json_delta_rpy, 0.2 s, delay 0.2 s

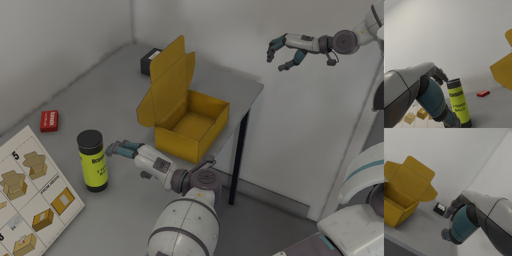R 514 -570 1025, 51 1 -86, 86 2 51, 31, tips 21 32 153, 30 84 155, 6 84 154. L 720 86 970, 79 -13 -60, -61 -28 -75, 106, tips 21 5 153, 30 -121 154, 6 -121 154. Base. Camera 204 752 1810, 33 -69 -65, -88 -47 4

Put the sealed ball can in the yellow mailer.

{"left": {"position": {"x": 5.1, "y": 7.7, "z": -3.6}, "rotation": {"roll": -6.8, "pitch": -0.2, "yaw": 1.5}}}
